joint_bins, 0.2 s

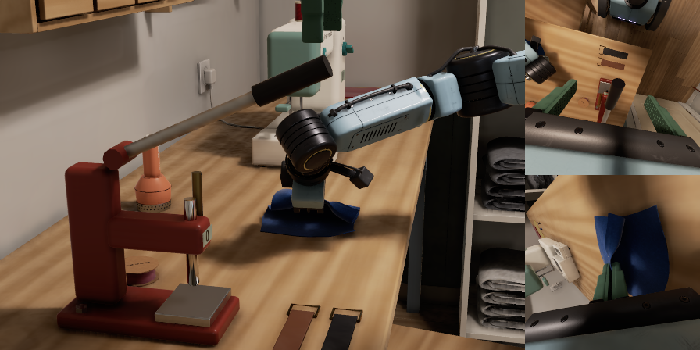R joints 71 51 -87 90 38 -105 32, 496 -459 44, 9 -74 -67, -6 67 -74, 2. L joints 130 -6 -101 59 132 -98 64, 414 -80 369, 0 0 -100, 0 100 0, 110. Torso joints 201. Camera 267 753 448, 24 -93 -28, -97 -25 -2

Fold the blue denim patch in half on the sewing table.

124 119 127 128 125 123 136 0 128 128 128 128 128 128 128 255 128
